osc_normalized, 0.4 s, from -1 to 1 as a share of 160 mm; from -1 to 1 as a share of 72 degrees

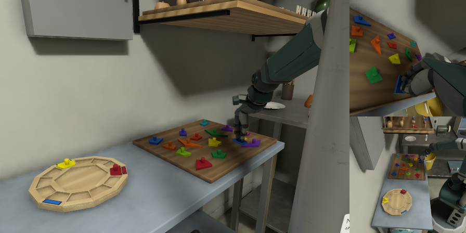R 477 -31 79, -5 1 -100, 99 -11 -6, 6, tips 15 36 124, 24 58 125, 7 57 125. Base. Camera -216 356 367, 94 -20 -28, -20 -98 1

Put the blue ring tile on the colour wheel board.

[-0.182, 0.596, -0.005, 0.019, -0.007, 0.161, 1.00, 0.000, 0.000, 0.000, 0.000, 0.000, 0.000, 0.000, 0.000, 0.000, 0.000, 0.000, 0.000]
